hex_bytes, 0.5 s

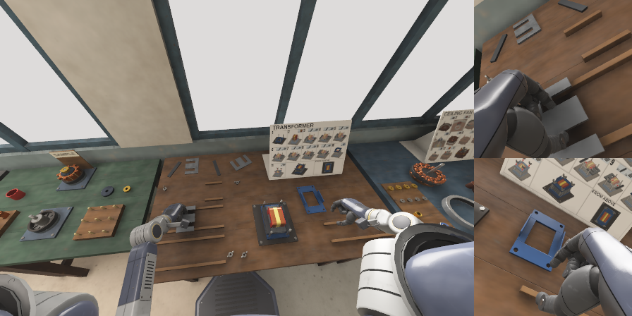R 412 654 245, -18 98 -1, -8 0 100, 24, tips 15 20 124, 15 74 125, 6 43 74, -10 41 66, -21 39 59. L -233 718 258, 19 98 3, 10 1 -99, 19, tips 15 -24 124, 15 -71 125, 7 -44 68, -10 -40 61, -21 -40 55. Base. Camera 1543, 0 76 65, 100 0 0

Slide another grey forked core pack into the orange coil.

800800800800800800C048008008008008008008008008008008008008008008008088067CE800800800F638008008008008008008008007E17FB7F07DB7FC7EC7E0800800800
